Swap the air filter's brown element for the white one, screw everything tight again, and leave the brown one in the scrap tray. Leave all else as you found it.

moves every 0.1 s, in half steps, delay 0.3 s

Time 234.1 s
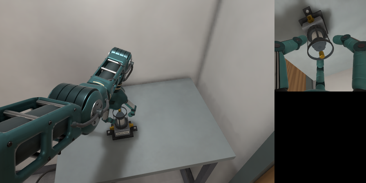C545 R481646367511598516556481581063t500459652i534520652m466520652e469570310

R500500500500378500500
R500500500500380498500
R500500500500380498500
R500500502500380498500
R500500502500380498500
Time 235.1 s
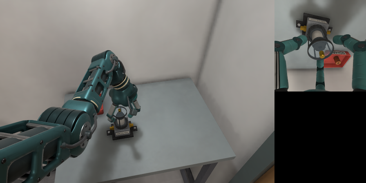C545 R481646367481598498402481489063t500459652i534520652m466520652e462581301

R500500500502428498500
hold
R500500500500496500500
R500500500
Rt500503500i498499500m502499500
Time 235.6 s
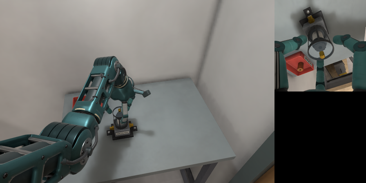C545 R481646367488598487436482425063t500459652i534520652m466520652e463585297

Rt500508500i493496500m507496500
Rt500512500i490494500m510494500
R500502500500502500500t500504499i494497499m505497499
Rt500515495i481489492m518489493
R500502500500502500500t500527487i466481480m533481481
R500502500500510500500t500534483i459477472m540477473
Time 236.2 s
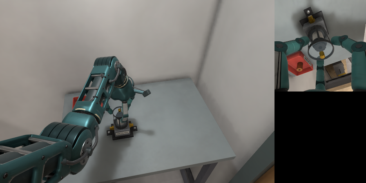C545 R481646367488598487436482425051t500466653i529517653m470517653e463585297

R500500498500548500500
R500500498500588502500
R500500498500610502500i461478474
R498500498498616500500
R498500498498618500500
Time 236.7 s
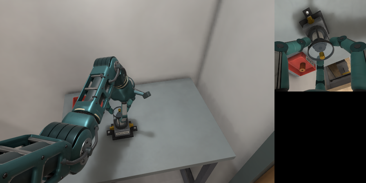C545 R481646367486598489426482435048t500468651i527516652m472516652e462585297

R498500498500616502500
R498500498500616502500
R498500500500616502500
R498500500500616502500
R498500500500616502500
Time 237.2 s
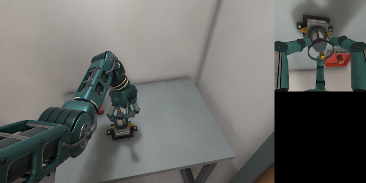C545 R481646367483598506406482528048t500468651i527516652m472516652e462579303

R498500502500616502500
R498500502500616502500
R498500502502616502500
R498500502502616502500
R497500504502618502500
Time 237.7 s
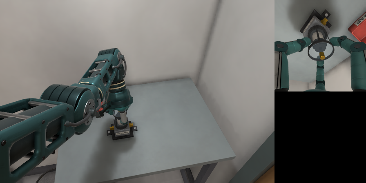C545 R481646366499598518485482597048t500468651i528516652m472516652e466568312

R499500504502618502500
R499500504502616500500
R499500504502616500500
R501500504502616500500
R502500502502618500500
